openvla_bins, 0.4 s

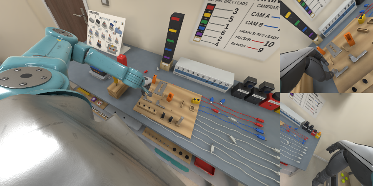R 547 230 32, 0 61 79, 71 -56 43, 96, tips 15 -12 123, 21 106 124, 4 106 125. L 36 -7 638, 0 61 79, -50 69 -53, 14, tips 15 -27 124, 15 -67 126, 7 -43 74. Base. Head 45 52. Camera 571, 0 -61 -79

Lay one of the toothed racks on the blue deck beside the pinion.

128 128 128 128 128 128 255 128 128 128 128 128 128 128 128 128 128 133 134 128 128 128 36 128 128 128 128 128 128 128 128 128 128 128 128 128 128
